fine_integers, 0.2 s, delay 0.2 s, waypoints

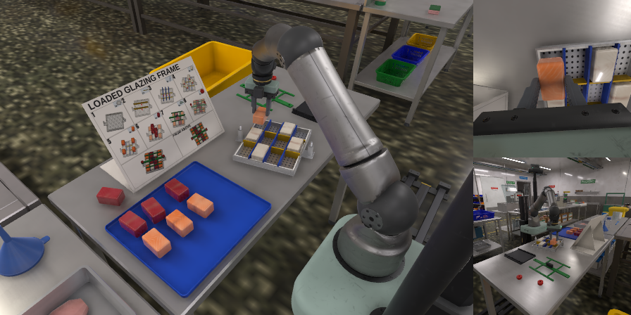R 577 -304 90, 0 0 -100, -96 -29 0, 41. Base. Camera -8 547 749, 48 -58 -65, -78 -63 -1
57721,-30427,8991,25182,-18755,-58,4121,0,0,0

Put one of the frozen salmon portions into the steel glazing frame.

57678,-30593,7599,25169,-18753,32,3986,1,-1,0
